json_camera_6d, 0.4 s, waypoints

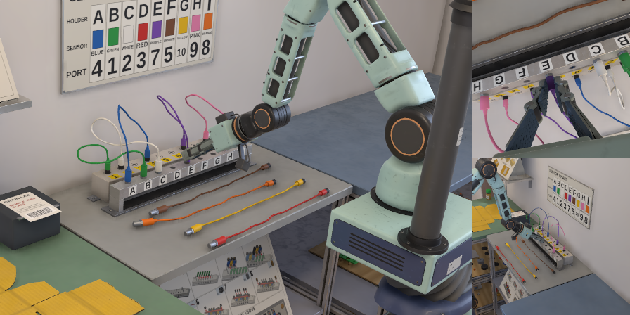R -108 -10 1941, -66 30 69, -66 20 -72, 15. Base. Camera 855, 9 -92 -39
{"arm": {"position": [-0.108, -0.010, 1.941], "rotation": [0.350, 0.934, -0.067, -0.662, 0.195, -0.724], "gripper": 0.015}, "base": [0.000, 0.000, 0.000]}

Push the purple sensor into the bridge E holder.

{"arm": {"position": [-0.108, -0.010, 1.941], "rotation": [0.348, 0.935, -0.067, -0.662, 0.194, -0.724], "gripper": 0.026}, "base": [0.000, 0.000, 0.000]}
